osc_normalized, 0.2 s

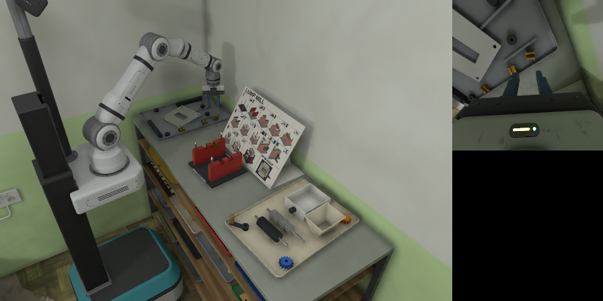R 672 141 107, -1 0 -100, 85 -53 -1, 36. Base. Camera -183 -1237 1018, 45 66 -60, 83 -56 0

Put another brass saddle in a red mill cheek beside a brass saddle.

[0.087, 0.064, -0.135, 0.000, 0.000, 0.000, 0.35, 0.000, 0.000, 0.000]
